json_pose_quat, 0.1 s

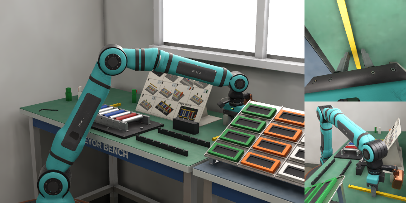R 809 -311 834, 0 0 -100, -22 98 0, 36. Base. Camera -496 -1936 1508, 46 85 -25, 88 -48 -1
{"arm": {"position": [0.809, -0.311, 0.834], "rotation": [0.000, -0.109, 0.994, -0.001], "gripper": 0.036}, "base": [0.000, 0.000, 0.000]}

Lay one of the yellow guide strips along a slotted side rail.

{"arm": {"position": [0.808, -0.312, 0.834], "gripper": 0.000}}
